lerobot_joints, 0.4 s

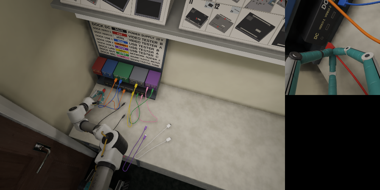R joints 74 -3 -123 73 18 -68 -62, 732 147 59, 83 -4 -55, -55 2 -84, 0, tips 0 -4 201, 5 4 201, -5 3 201. Torso joints 471. Base. Camera 300 -313 1097, 44 15 -88, 34 -94 1
{"j1.pos": 74.0, "j2.pos": -2.8, "j3.pos": -122.7, "j4.pos": 72.6, "j5.pos": 18.2, "j6.pos": -68.3, "j7.pos": -62.1, "grip.pos": 0, "thumb_x.pos": 0.0, "thumb_y.pos": -3.7, "thumb_z.pos": 200.9, "index_x.pos": 5.0, "index_y.pos": 3.5, "index_z.pos": 201.3, "middle_x.pos": -5.5, "middle_y.pos": 3.4, "middle_z.pos": 201.2, "t1.pos": 470.8, "forward.pos": 0.0, "left.pos": 0.0, "turn_left.pos": 0.0}

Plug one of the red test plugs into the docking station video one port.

{"j1.pos": 76.3, "j2.pos": 4.1, "j3.pos": -124.8, "j4.pos": 76.1, "j5.pos": 13.0, "j6.pos": -61.8, "j7.pos": -61.3, "grip.pos": 0, "thumb_x.pos": 0.0, "thumb_y.pos": 4.9, "thumb_z.pos": 197.9, "index_x.pos": -6.3, "index_y.pos": -3.3, "index_z.pos": 196.9, "middle_x.pos": 5.0, "middle_y.pos": -3.4, "middle_z.pos": 196.8, "t1.pos": 471.1, "forward.pos": 0.0, "left.pos": -0.1, "turn_left.pos": 0.0}
